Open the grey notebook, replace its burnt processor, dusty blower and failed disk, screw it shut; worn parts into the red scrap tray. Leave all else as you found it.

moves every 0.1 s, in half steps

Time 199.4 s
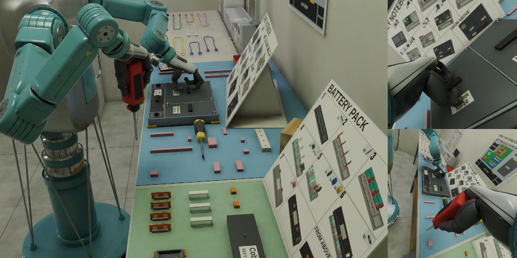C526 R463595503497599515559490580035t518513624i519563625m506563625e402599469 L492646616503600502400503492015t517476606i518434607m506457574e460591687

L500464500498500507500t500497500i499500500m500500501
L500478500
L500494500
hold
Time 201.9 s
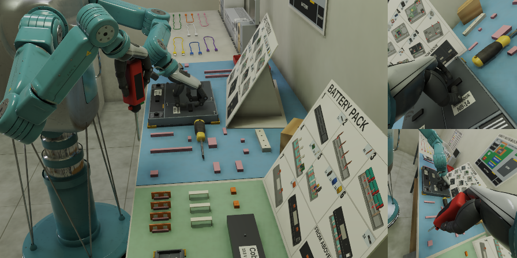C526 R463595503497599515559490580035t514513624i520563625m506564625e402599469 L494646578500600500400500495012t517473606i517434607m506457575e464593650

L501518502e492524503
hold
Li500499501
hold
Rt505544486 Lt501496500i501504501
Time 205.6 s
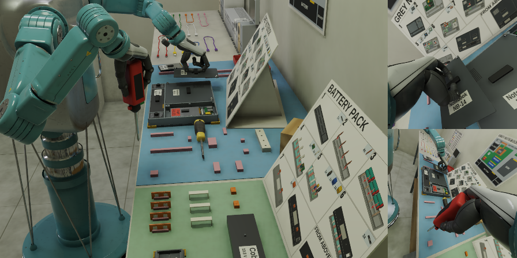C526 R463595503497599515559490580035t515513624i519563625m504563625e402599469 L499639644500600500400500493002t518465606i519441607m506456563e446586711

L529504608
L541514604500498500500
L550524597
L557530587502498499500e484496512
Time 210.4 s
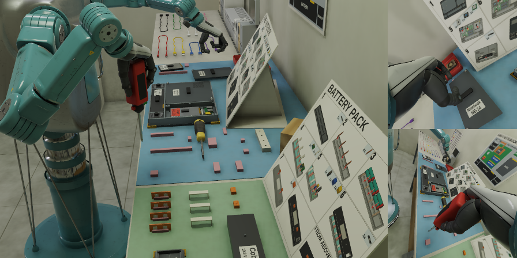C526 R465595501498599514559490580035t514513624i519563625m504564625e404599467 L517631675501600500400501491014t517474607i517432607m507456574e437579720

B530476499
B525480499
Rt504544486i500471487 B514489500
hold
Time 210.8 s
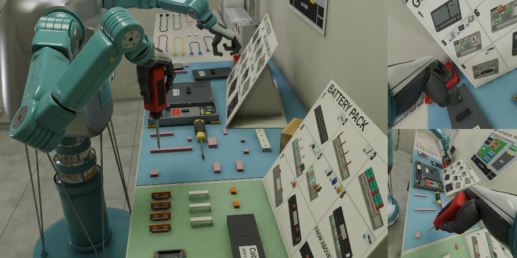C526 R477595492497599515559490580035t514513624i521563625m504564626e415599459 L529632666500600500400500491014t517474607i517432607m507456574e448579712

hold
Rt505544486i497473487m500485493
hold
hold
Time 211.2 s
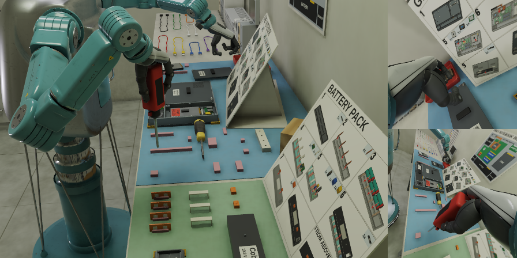C526 R476595493497599515559490580035t513513624i525562626m504564626e415599460 L529632667500600500400500491014t517474607i517432607m507456574e448579712

hold
L486502461t500504500i500496500
Rt507544486i495474488 L469504418
L456506391500502500500
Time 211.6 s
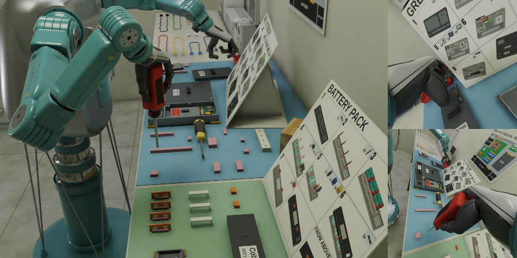C526 R476595493497599515559490580035t514513624i523563626m504564626e415599459 L524632656501600500400501491019t517477607i517429607m507456574e450580710

L451508384
L447508382e552514453
L447506382501502502500e557514442
Ri497472487 L449504381e560518430
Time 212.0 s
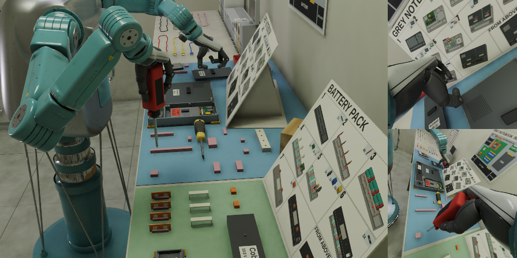C526 R476595493497599515559490580035t515513624i522563626m504564625e415599459 L513633631501600500400501492020t517478607i517428607m507456574e460583700

L446506378500502500500e561522417
L446508381e559524408
L445508384498502501500e552524399
L447506382e546524391
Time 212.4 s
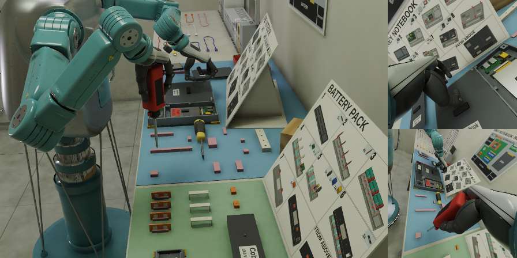C526 R476595493497599515559490580035t515513624i522563626m503564625e415599459 L502635606500600500400500493020t517478607i517428607m507456574e472588681

L447506382500502500500e537522382
L447512382e525522376
L452518389500502500500e514522382
L463532418
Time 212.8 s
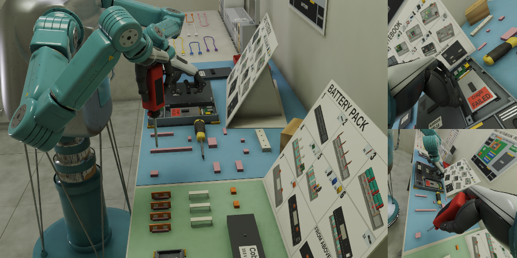C526 R476595493497599515559490580035t515513624i522563626m503564625e415599459 L491638582501600500400501494020t517478607i517428607m507456574e478593656

L477542450
L490530477
hold
hold
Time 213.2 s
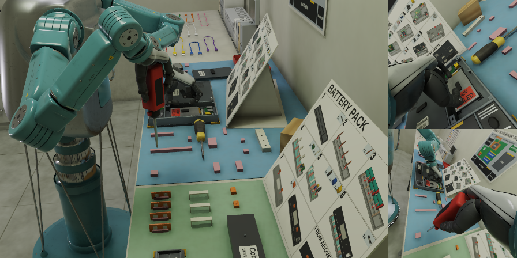C526 R476595493497599515559490580035t515513624i522563626m503564625e415599459 L489643578501600500400501494020t517478607i517428607m507456574e477597649

hold
hold
hold
L503516500501502502500
L504532499
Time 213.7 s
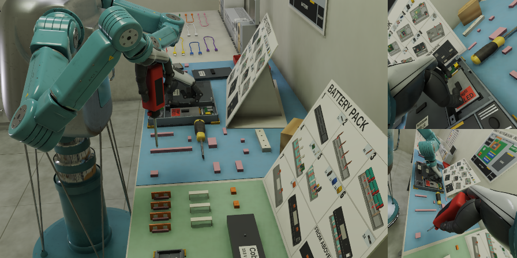C526 R476595493497599515559490580035t515513624i522563626m503564625e415599459 L489643578500600500400500495020t517478607i517428607m507456574e477597649

L504532499
L503522500
L500518500
L500518500
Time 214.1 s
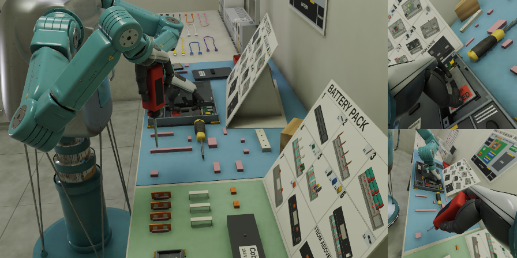C526 R476595493497599515559490580035t515513624i522563626m503564625e415599459 L490650578500600500400500495020t517478607i517428607m507456574e476600649

L500512500
Li499499501
Lt500496500i500504501
hold
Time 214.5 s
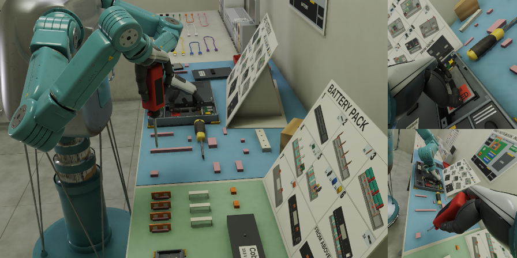C526 R476595493497599515559490580035t515513624i522563626m503564625e415599459 L490650578500600500400500495019t517477606i517429607m507456574e476600649

hold
Lt500498500i500501500
Lt501495499i501503499m500500497
Lt501493498i501506498
Lm500500497
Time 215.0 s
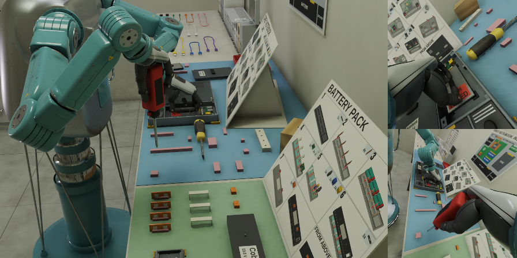C526 R476595493497599515559490580035t515513624i522563626m503564625e415599459 L490651578500600500400500495012t517473605i518435606m507456572e476600649

Lt501492498i500505499m500500497
L501502502m500500497
L501498502t501492498i501506499m500500497
L503492500m500500497
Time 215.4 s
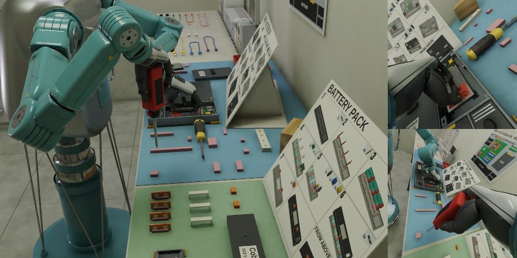C526 R476595493497599515559490580035t515513624i522563626m503564625e415599459 L490650578500600500400500496011t517472606i518435606m507456568e476600649

L504482502m500500497
L504468502e507478500
L503456500m500500497e510472500
L502458499t500491497i501508496m500499498
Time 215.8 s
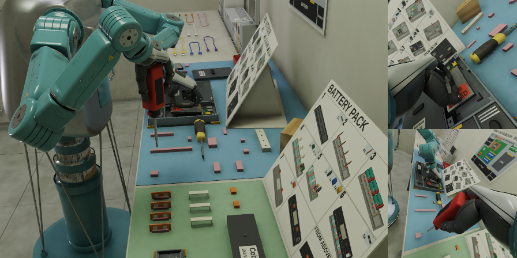C526 R476595493497599515559490580035t515513624i522563626m503564625e415599459 L490646578500600500400500495011t517472606i518435607m507456565e477597649

L500476500
hold
hold
hold
hold
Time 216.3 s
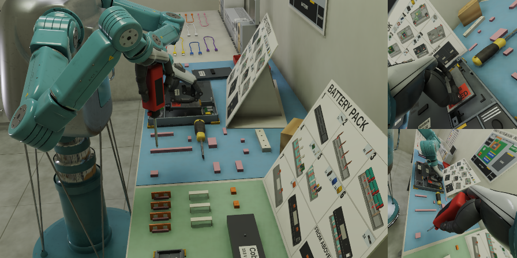C526 R476595493497599515559490580035t515513624i522563626m503564625e415599459 L490642578500600500400500495011t517472607i517435607m507455563e477596649

L514494532
L526490565
L533486585
L533484588e491476592
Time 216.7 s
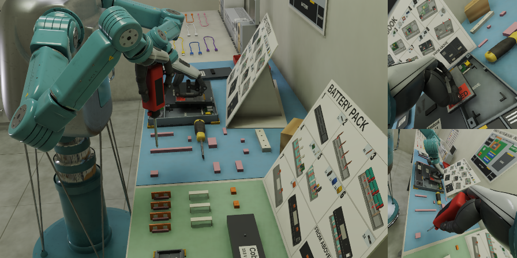C526 R476595493497599515559490580035t515513624i522563626m503564625e415599459 L495640589500600500400500495011t517472607i517435607m507455563e477594661

L535484586e485472591
L535486586e479476588
L536486588e471480589
L535486591e466478585
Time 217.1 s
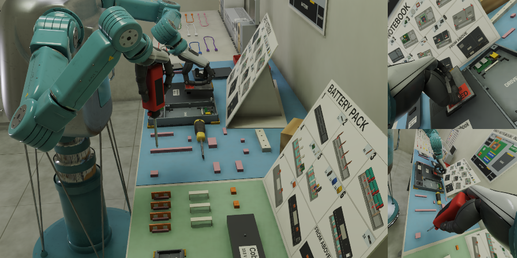C526 R476595493497599515559490580035t515513624i522563626m503564625e415599460 L501637605500600500400500495011t517472607i517435607m507455563e473589680

L534486589e461476582
L533486588e458476574
L534484589e454476569
L534482589e454478562
